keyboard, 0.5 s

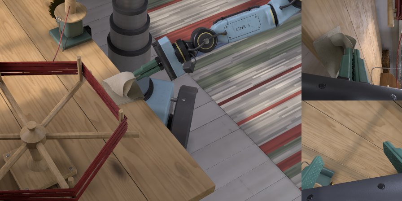R -465 836 1084, 0 100 0, -98 0 21, 110. L 5 1001 1010, -87 39 -31, -48 -82 32, 2. Camera 1067, 3 74 67, 100 -4 0

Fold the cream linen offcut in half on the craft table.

L> a8 r23 w25 k31 e3 j4 x2
